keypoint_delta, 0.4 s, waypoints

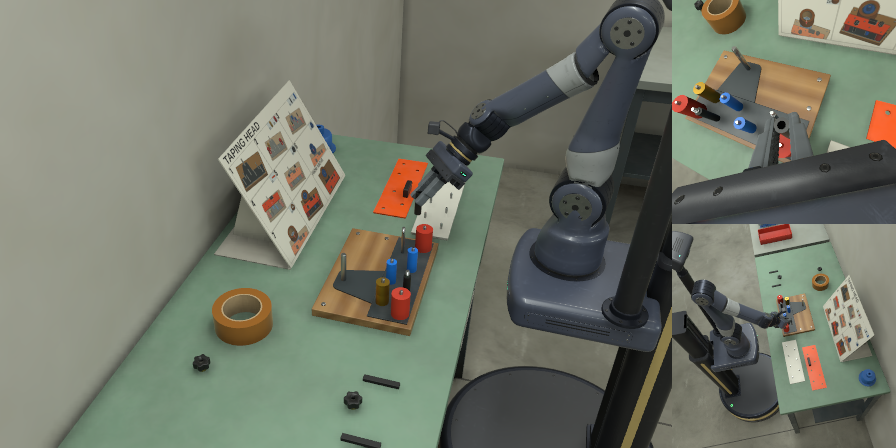R 176 845 1288, -65 74 -19, -29 -1 96, 15. Base. Camera 997, -1 58 81, 100 1 0

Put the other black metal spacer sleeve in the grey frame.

R497501492497498506504499479 B500500500
